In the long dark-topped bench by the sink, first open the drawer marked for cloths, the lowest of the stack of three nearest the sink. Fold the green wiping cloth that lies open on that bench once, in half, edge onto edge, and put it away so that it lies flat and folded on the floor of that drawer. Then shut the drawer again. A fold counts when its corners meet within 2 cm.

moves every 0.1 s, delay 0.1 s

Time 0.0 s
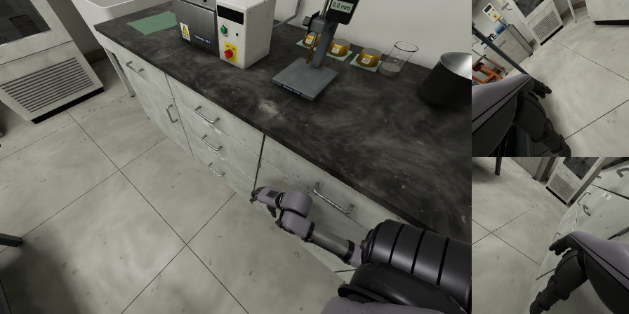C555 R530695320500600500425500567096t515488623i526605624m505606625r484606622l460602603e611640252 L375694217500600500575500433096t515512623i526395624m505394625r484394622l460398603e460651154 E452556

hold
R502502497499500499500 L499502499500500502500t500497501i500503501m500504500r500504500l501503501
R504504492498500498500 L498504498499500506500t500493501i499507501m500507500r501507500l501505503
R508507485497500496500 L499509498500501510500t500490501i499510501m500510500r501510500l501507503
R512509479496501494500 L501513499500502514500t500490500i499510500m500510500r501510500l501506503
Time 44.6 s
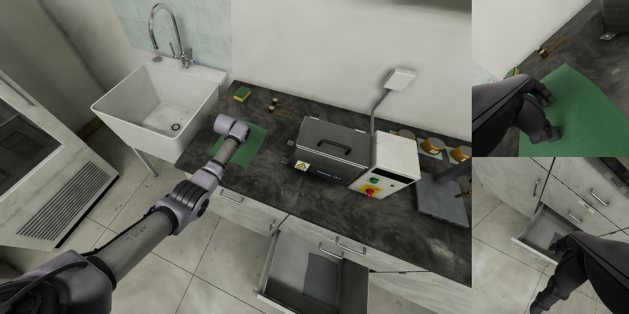C557 R556704195479590463544543579096t515488623i526605624m505606625r484606622l460602603e507635131 L506679392500600500453500412049t515485624i523421626m505421625r489460566l473463559e468624295 E529557

L500506499
L499507499
L499507498
hold
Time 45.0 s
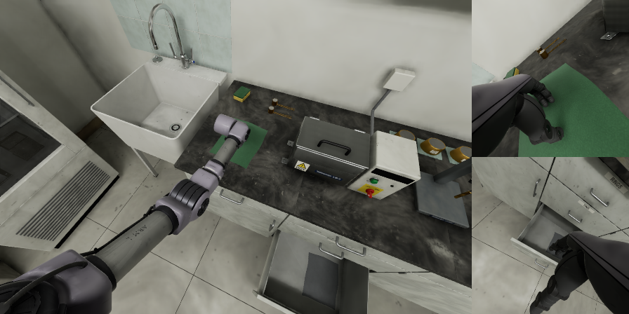C557 R556704195479590463544543579096t515488623i526605624m505606625r484606622l460602603e507635131 L507679392501600500453500412050t515486624i523422625m505421625r489460566l473463559e468623295 E529557

Lt500498500
hold
Lt501497500
Li500502500m500501500
Lt500495500i500505500m500505500
hold
Lt500495500i500505500m500505500
L499506497t500495500i500505500m500505500
Li500505500m500505500
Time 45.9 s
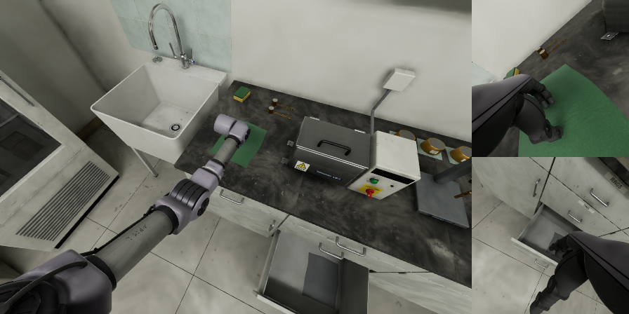C557 R556704195479590463544543579096t515488623i526605624m505606625r484606622l460602603e507635131 L507679393501600500453501412043t515484624i523426625m505426625r489460566l473463559e468623295 E529557

L499507497t500495500i500505500m500505500
Lt501495500i499505500m500505500
Lt501495500i499505500m500505500
Lt501495500i499505500m500505500
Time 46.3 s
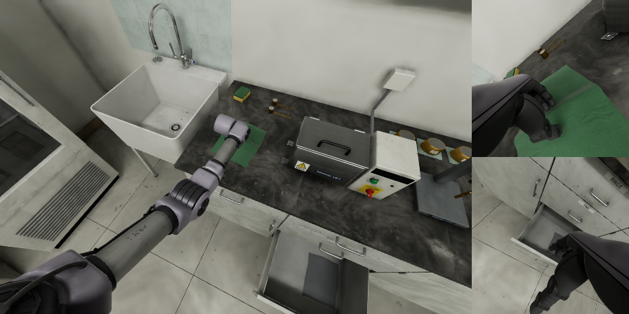C557 R556704195479590463544543579096t515488623i526605624m505606625r484606622l460602603e507635131 L507679393501600500453501412035t514482624i522431625m505432625r489460566l473463559e468623295 E529557

Lt500495500i499506500m500505500
Lt500495500i499506500m500505500
Lt500494500i499506500m500505500
Lt501494500i499506500m500505500
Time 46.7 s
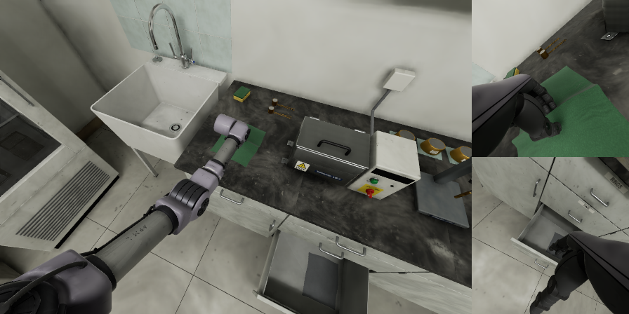C557 R556704195479590463544543579096t515488623i526605624m505606625r484606622l460602603e507635131 L507679393501600500453501412024t514477624i522438626m505439625r489460566l473463559e468623295 E529557

Lt501494500i499506500m500505500
Lt501494500i499506500m500505500
Lt500494500i499506500m500505500
Lt500494500i499506499m500505500
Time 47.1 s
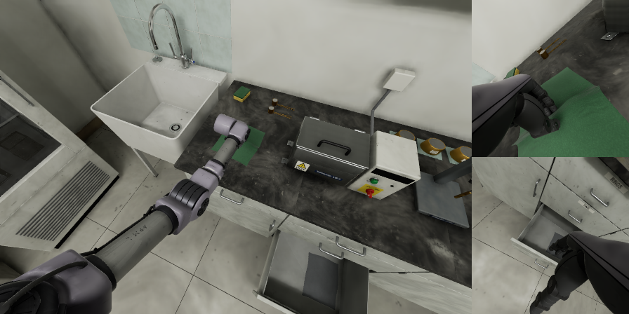C557 R556704195479590463544543579096t515488623i526605624m505606625r484606622l460602603e507635131 L507679393501600501453501412010t515471625i521446626m505446625r489460566l473463559e468623295 E529557

Lt500494500i500505499m500505500
Lt500494500m500505500
L499507497t501489497i499506498m500504498r500500499
Lt503472488i499515493m500512492r500500497l500500498
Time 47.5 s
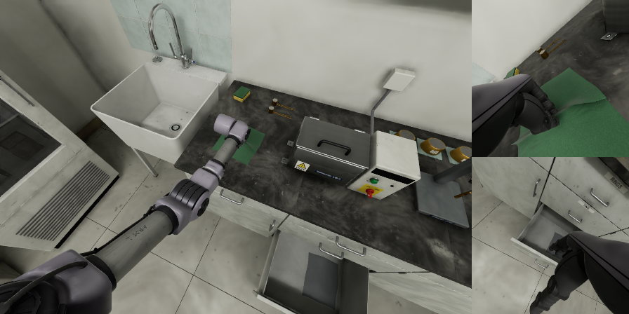C557 R556704195479590463544543579096t515488623i526605624m505606625r484606622l460602603e507635131 L507679393501600500453501412001t515467625i521450625m505451626r489460566l473463559e468623295 E529557

Lt506458478i498523488m500519487
L499506497t507456475i498525486m500520486r500500497l500500497
Lt507458476i498524487r500500497
L499506498m500519487r500500497l500500498
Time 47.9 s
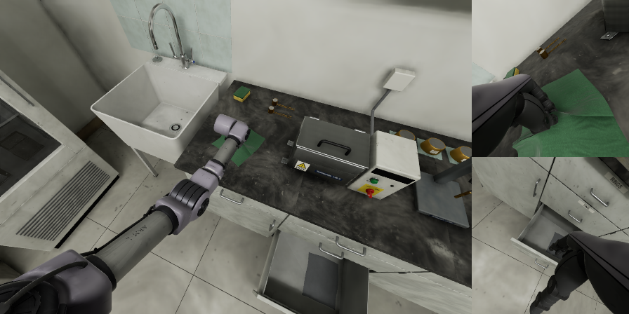C557 R556704195479590463544543579096t515488623i526605624m505606625r484606622l460602603e507635131 L507679392501600500453501412000t514463624i521452625m505453624r489460563l473463557e468623295 E529557

Lr500500497l500500498
Lr500499497l500500498
Ll500499498
Lr500499497l500499498
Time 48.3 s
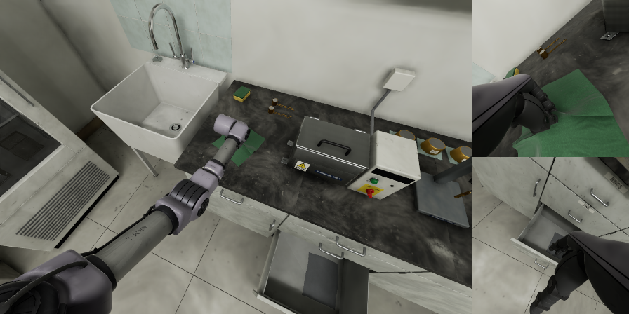C557 R556704195479590463544543579096t515488623i526605624m505606625r484606622l460602603e507635131 L507679392501600501453501412000t514463624i521451625m505453624r489459559l473463554e468623295 E529557

Lr500499498l500499498
L500499499
L500489498500500501500r500499499l500499499
L500477498501501502500r500499499
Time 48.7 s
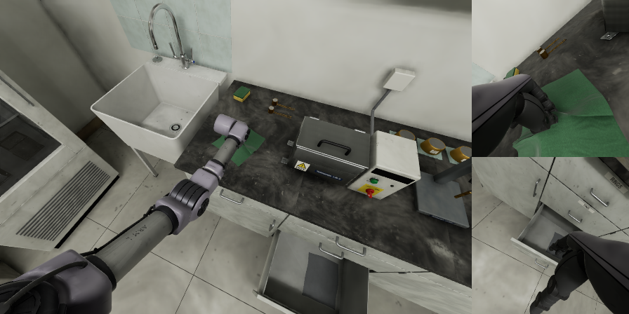C557 R556704195479590463544543579096t515488623i526605624m505606625r484606622l460602603e507635131 L507679392501600500453500412000t514463624i521451625m505453624r488458557l473461552e468623295 E529557

L500468499m500520487l500499499
L500462500500500501500l500499499
L500460501
L500460501
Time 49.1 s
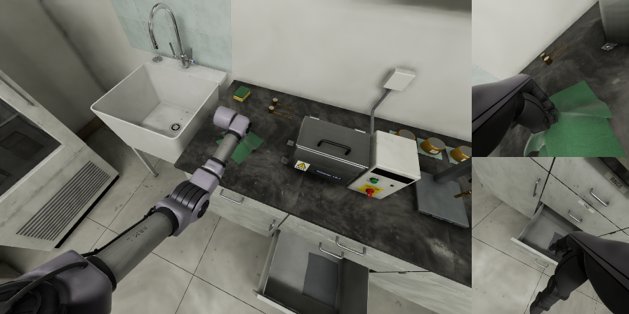C557 R556704195479590463544543579096t515488623i526605624m505606625r484606622l460602603e507635131 L506667392499600501452500412000t514463624i521451625m505453625r488457556l472460551e468624295 E529557

L500460500
L499462498
L494464489
L488471478
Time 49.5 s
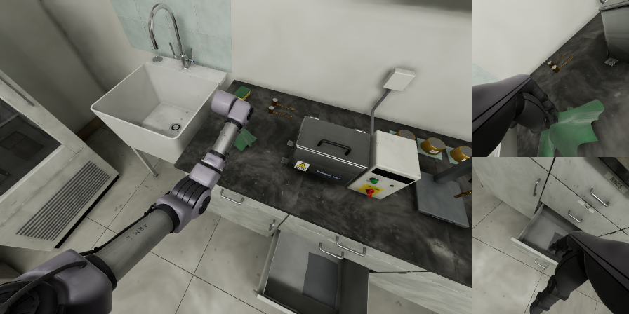C557 R556704195479590463544543579096t515488623i526605624m505606625r484606622l460602603e507635131 L506650392499600501453500412000t514463624i521451625m505453625r488457556l472460551e469621296 E529557

L481483466
L477494459
L475500455500500501500
L475502454
